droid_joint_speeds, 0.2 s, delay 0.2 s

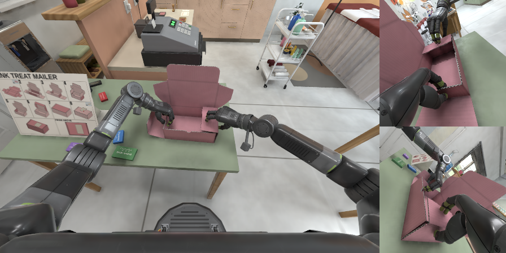R joints 37 51 -54 106 79 -23 -36, 481 -112 89, 40 34 -85, 37 79 49, 49, tips 13 13 124, 23 78 125, 6 76 125, -10 40 63, -21 39 57. L joints 46 19 -31 67 74 -84 -55, 515 111 43, -13 -9 -99, -21 98 -6, 0, tips 13 -40 123, 23 -49 123, 8 -54 127, -10 -43 55, -22 -42 50. Torso joints 318. Base. Head 0 52. Camera 73 -3 602, 60 0 -80, 0 -100 0

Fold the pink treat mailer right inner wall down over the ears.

[0.11, -0.06, -0.08, -0.01, -0.20, -0.18, 0.01, 0.65, 0.000, 0.000, 0.000, 0.000, 0.000, 0.000, 0.000, 0.000, 0.000, 0.000, 0.001, -0.007, 0.000, 0.001, -0.005, 0.01, 0.01, 0.01, 0.03, 0.01, -0.03, 0.03, 1.00, 0.000, 0.000, 0.000, 0.000, 0.000, 0.000, 0.000, 0.000, 0.000, 0.000, 0.000, 0.000, 0.000, 0.000, 0.000, 0.000, 0.000, 0.000, 0.00, 0.00, 0.00]
